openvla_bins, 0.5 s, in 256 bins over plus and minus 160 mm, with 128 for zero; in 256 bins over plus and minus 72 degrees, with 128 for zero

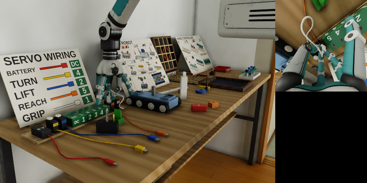R -110 19 994, -3 97 23, -79 -16 59, 10, tips 0 -13 146, 93 -30 143, 8 13 147, -6 8 144, -93 -30 143. Base. Camera 342, 0 -97 -26

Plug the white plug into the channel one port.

129 128 128 128 128 128 0 128 128 128 128 128 128 128 128 128 128 128 128 128 128 128 128 128 128
